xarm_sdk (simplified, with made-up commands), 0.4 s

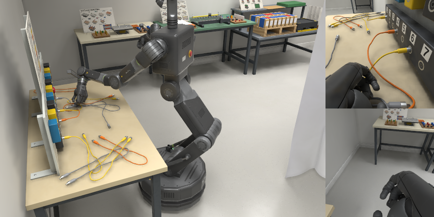R 429 -305 236, 43 36 -83, 64 -77 0, 12, tips 17 28 106, 17 66 108, 6 44 74, -10 40 66, -21 39 60. L 544 343 31, 31 46 -83, 83 -55 0, 12, tips 17 -27 106, 18 -66 108, 6 -43 74, -10 -40 66, -21 -39 60. Base. Camera -699 1547 880, 39 -78 -48, -90 -44 -2
right.set_servo_cartesian([429.2, -304.7, 235.7, -179.9, -33.9, 39.6])
right.set_gripper_position(108)
right.move_thumb(17.3, 27.8, 106.2)
right.move_index(17.3, 66.0, 108.0)
right.move_middle(6.5, 43.9, 73.6)
right.move_ring(-10.0, 40.1, 66.0)
right.move_little(-21.1, 39.0, 59.6)
left.set_servo_cartesian([543.8, 342.5, 30.9, 180.0, -33.9, 56.4])
left.set_gripper_position(109)
left.move_thumb(17.1, -27.2, 106.4)
left.move_index(17.5, -66.0, 107.8)
left.move_middle(6.2, -43.1, 74.2)
left.move_ring(-9.9, -39.9, 66.4)
left.move_little(-21.1, -39.5, 59.5)
base.move(0.0, 0.0, 0.0)

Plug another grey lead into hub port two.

right.set_servo_cartesian([429.8, -304.4, 235.1, -179.9, -33.9, 39.7])
right.set_gripper_position(110)
right.move_thumb(16.8, 28.2, 106.1)
right.move_index(17.2, 65.8, 107.9)
right.move_middle(6.5, 44.1, 73.3)
right.move_ring(-10.0, 40.1, 65.5)
right.move_little(-20.9, 38.9, 59.7)
left.set_servo_cartesian([543.5, 342.3, 40.4, 180.1, -33.9, 55.1])
left.set_gripper_position(103)
left.move_thumb(17.2, -27.3, 106.2)
left.move_index(17.6, -65.8, 107.8)
left.move_middle(6.2, -42.4, 73.5)
left.move_ring(-10.0, -40.3, 65.6)
left.move_little(-20.9, -39.5, 59.3)
